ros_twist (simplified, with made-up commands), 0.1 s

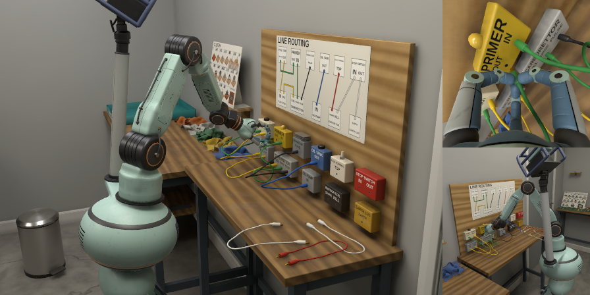R 542 205 153, 83 -8 -55, -54 6 -84, 8, tips 0 -11 131, 11 5 131, -11 6 132. Base. Camera -290 -1508 714, 33 90 -29, 94 -35 -2

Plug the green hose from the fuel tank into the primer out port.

twist: {linear: {x: 0.021, y: -0.010, z: 0.003}, angular: {x: -0.04, y: -0.26, z: 0.17}}
gripper: {position: 0.000}
thumb: {thumb_x: 0.000, thumb_y: 0.000, thumb_z: 0.000}
index: {index_x: 0.000, index_y: 0.000, index_z: 0.000}
middle: {middle_x: 0.000, middle_y: 0.000, middle_z: 0.000}
cmd_vel: {linear: {x: 0.000, y: 0.000}, angular: {z: 0.00}}
